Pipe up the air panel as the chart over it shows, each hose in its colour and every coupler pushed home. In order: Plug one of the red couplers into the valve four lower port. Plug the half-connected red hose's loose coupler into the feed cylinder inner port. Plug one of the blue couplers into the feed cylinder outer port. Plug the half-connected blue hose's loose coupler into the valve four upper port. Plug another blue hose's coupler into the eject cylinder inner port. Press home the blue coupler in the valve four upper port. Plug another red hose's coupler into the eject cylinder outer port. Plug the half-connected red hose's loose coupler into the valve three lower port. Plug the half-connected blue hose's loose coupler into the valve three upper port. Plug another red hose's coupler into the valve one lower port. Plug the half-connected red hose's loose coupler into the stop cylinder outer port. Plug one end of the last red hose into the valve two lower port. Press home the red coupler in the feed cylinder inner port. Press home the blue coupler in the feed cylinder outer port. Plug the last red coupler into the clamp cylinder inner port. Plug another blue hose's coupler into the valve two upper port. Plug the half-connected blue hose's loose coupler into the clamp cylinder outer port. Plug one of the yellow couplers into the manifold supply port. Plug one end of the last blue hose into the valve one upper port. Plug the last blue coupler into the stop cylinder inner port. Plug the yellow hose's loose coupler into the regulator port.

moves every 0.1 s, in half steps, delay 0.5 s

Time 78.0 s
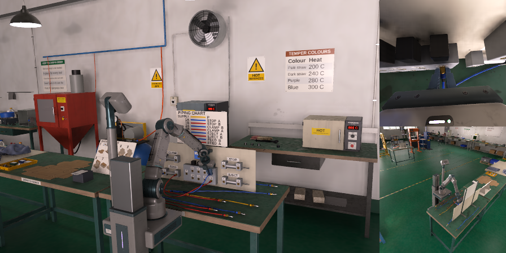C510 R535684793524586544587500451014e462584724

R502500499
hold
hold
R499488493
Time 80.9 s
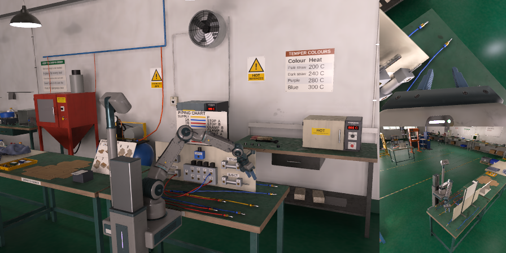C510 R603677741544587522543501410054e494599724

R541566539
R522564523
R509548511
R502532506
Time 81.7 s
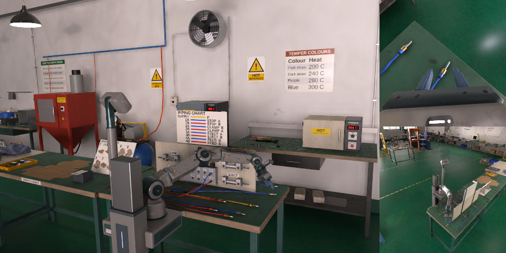C510 R633698751547587515528501404051e520637727

R498512494500502500500
R497524490
R498532491
R499532496
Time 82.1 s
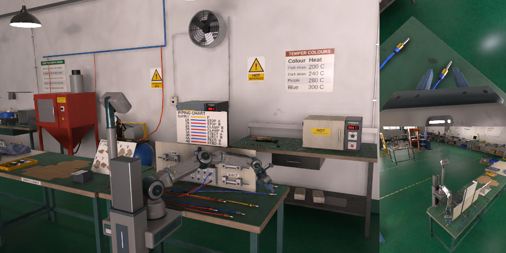C510 R634703752548586515529501404051e520639727

R499522496
hold
R500502500498500501460
R502502499498500501460
R500502500500500500466
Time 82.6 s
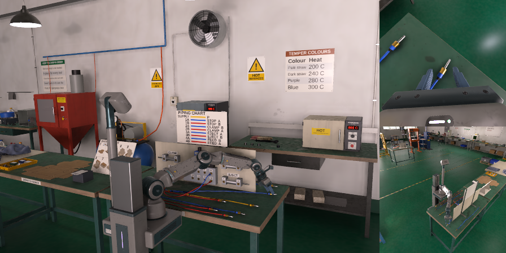C510 R633707751548586515528501404051e520640727

hold
hold
hold
hold
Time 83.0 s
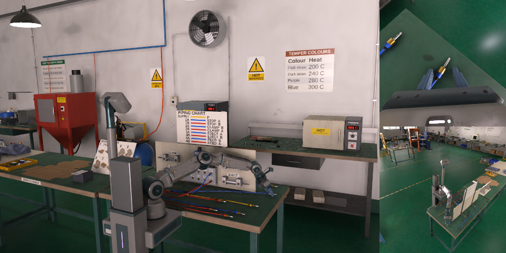C510 R633709750548587515528501404034e521641727

R496492495
R494480490500502500500e490484506
R485464479500504500500
R476458468500508500500
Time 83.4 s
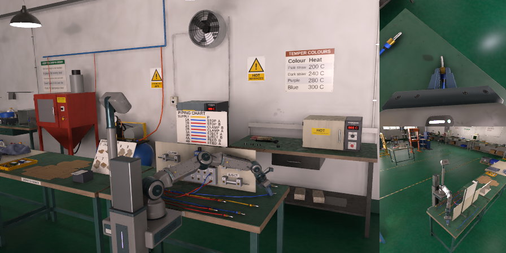C510 R633709750548586515528501404014e521641728

R460460455500514500500
R445472450498520501500
R432482453498524501500
R425490461498524501500
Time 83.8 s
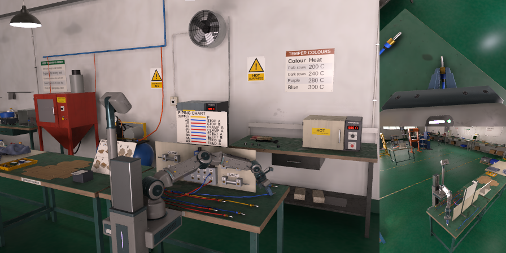C510 R633708749548586514527501404014e520639728

R418496478500518500500e433450533
R412498496500514500500
R410498511498510501500
R411498518498508501500
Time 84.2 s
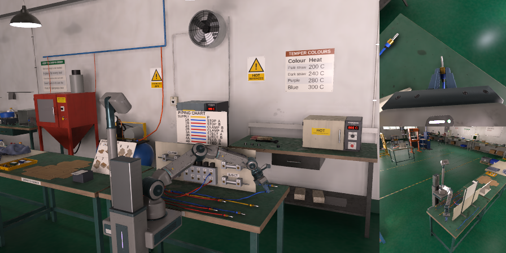C510 R625700741549586510518501402014e512626731

R416500521
R420502523498500501500
R421502525498494501500
R420502526500488500500
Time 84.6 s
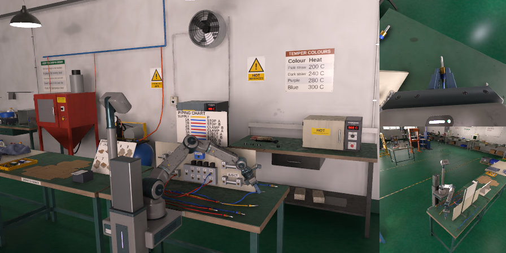C510 R608699736550586504505501400014e498614737

R421498530501480502500e452454480
R425496535501474502500
R433494536498468501500
R442494533498466501500
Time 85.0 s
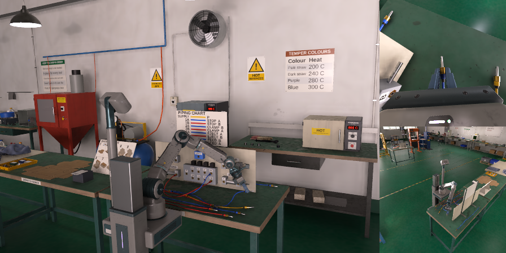C510 R590699740550586502502501400014e484607741

R451498529500464500500
R455500525501464502500
R461496522501464502500
R464494525501464502500
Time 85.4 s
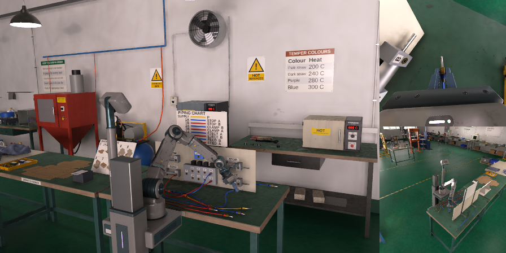C510 R574699746549586508515501401014e474597737

R465494527500466500500
R468496530500466500500
R469498531500464500500
R475498532500464500500
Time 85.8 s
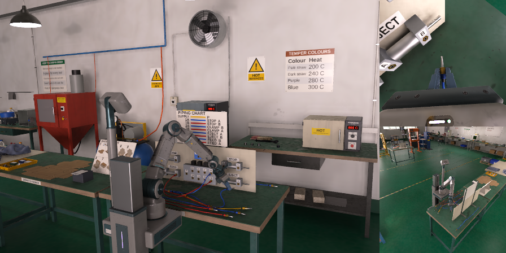C510 R563698752546587520540500408014e473588725

R479498537501464502500
R482498541500466503500
R491498539500470500500
R494498534500476500500
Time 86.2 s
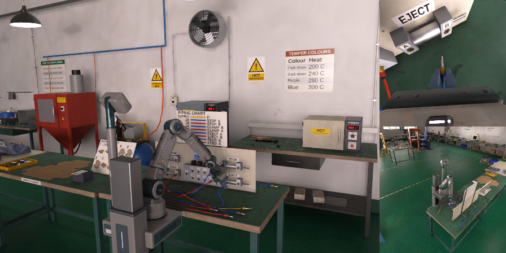C510 R556697758539587531562500421014e476584716

R498498523500484500500
R499500514500490500500
R499500508500494500500
hold
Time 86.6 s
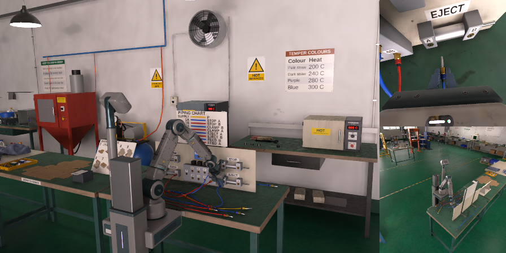C510 R551697765530587540580501440014e480584712

hold
hold
R503498503
R505498506501502502500
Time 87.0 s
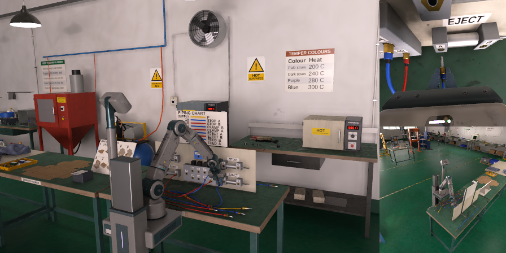C510 R551696771524587543587500451014e482585713

R505498509
R506498510
R505498509
R505498506
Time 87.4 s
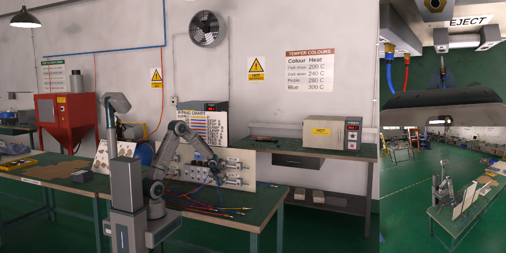C510 R551696771524587544588501452014e482585713

R504500505
R504500505
R504500507
R504498507
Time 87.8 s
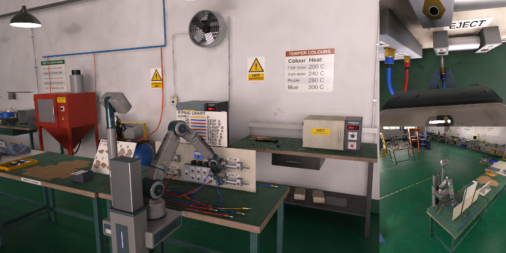C510 R552696773523587544587501451014e482586714

R504498507
R504498507
R504498507
R504500507
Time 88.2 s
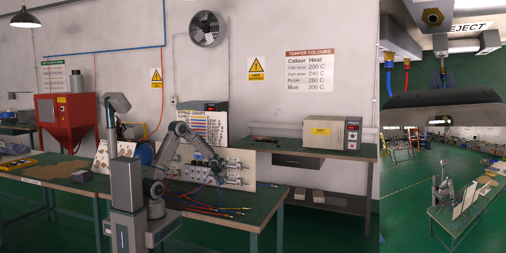C510 R553696774523587544587501451014e483587715

R502500506
hold
hold
R504498507
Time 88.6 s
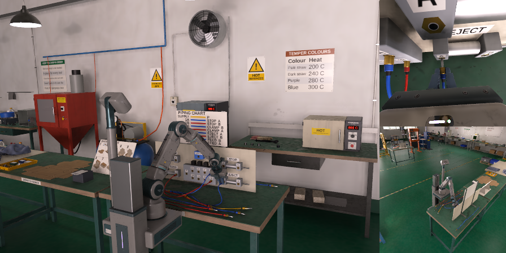C510 R554696775523587544587501451014e483587717

R508498512e497506515
R509498516
R509500516
R509500516
R511500519
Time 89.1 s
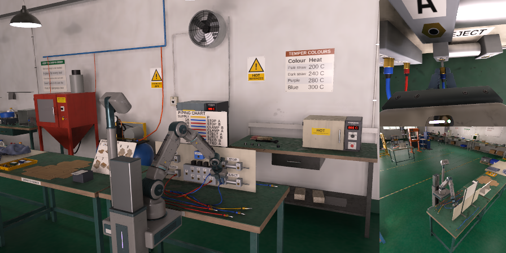C510 R554696776523587544587501451014e483588717

R512498521
R510498518
R509498516
R509498516
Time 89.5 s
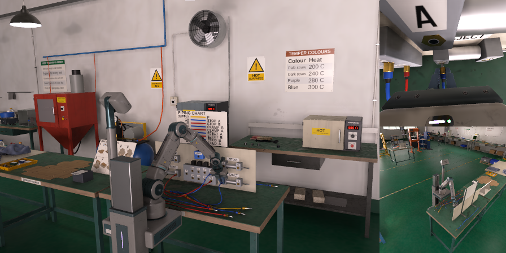C510 R555696778523587543587501451014e483589720

R507498515
R509498516
hold
hold
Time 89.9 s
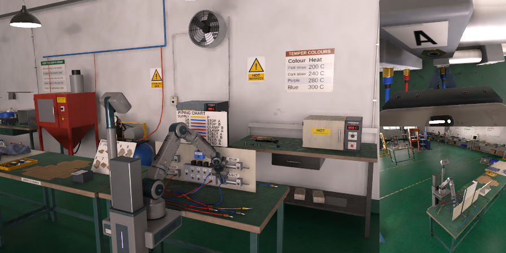C510 R557696780523587543587502451014e483591722

R505500512
R502500506
R500500503
R497500500
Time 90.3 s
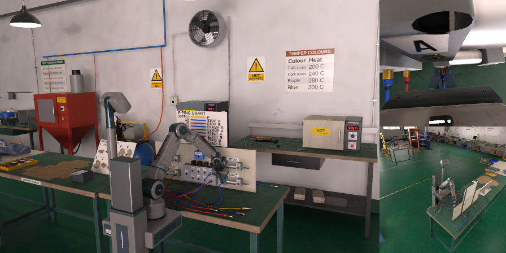C510 R557696781522588543587502451014e483591723

R497500497
R496500495
R498500494500500500500
hold
hold
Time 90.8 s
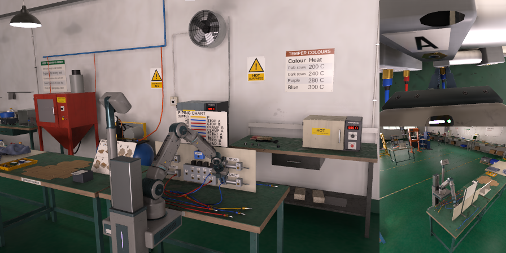C510 R557696781523587543587501451014e483590722

hold
R498500494500500500514
R496500493500500500507
hold
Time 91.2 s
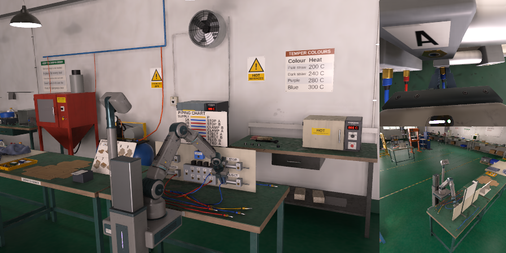C510 R557696781524587544587501451014e483590721

R496500493498500501493
R496500493498500501493
R496500493498500501493
hold
hold
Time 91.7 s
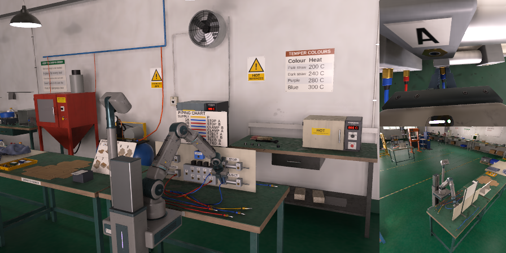C510 R557696781524586544587501451014e484590721

hold
hold
R496500495
R497500500
R498498501
R501498504
R502498506
R504500507
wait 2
R501498502
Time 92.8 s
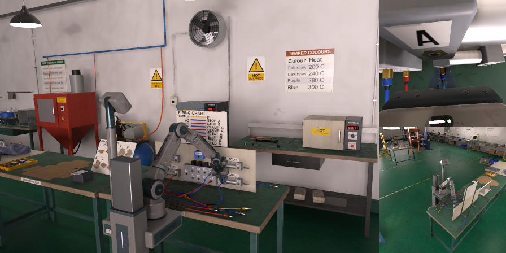C510 R557696781524587544587501450014e483590721

R499498498
R495498494
R492498491
R492496488
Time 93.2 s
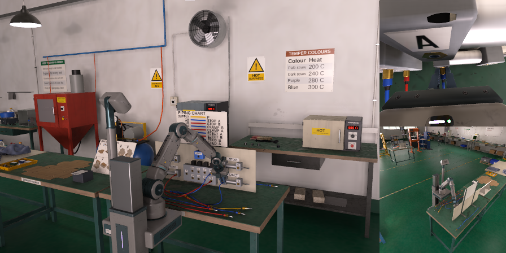C510 R557696781524587543587501451014e483591722

R494496487
hold
R494498490
hold
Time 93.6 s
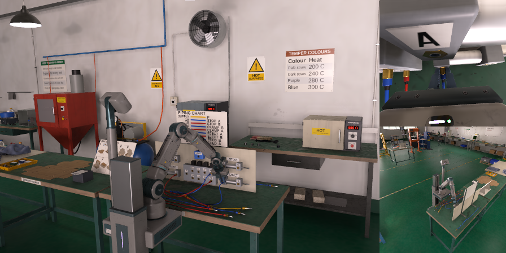C510 R557696781524587544587501450014e483590721

hold
R495498491498500501514
R496498493498500501510
R497496497
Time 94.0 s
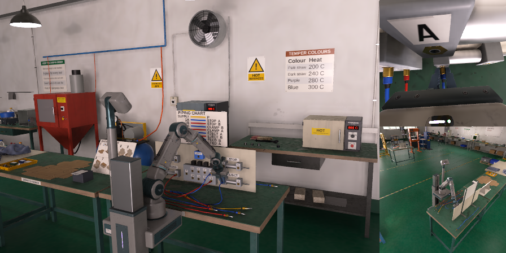C510 R556696780524586544587501451014e483589720

hold
hold
R500500500500498500506
hold
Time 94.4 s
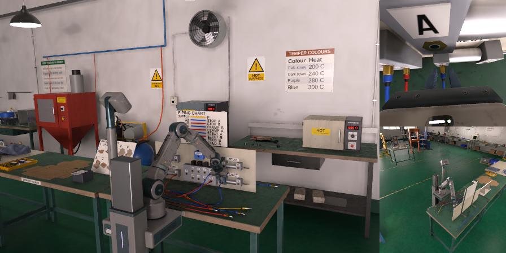C510 R556696779524587544587501450028e483589720

R500500500500500500500
R502500499
hold
R502500499
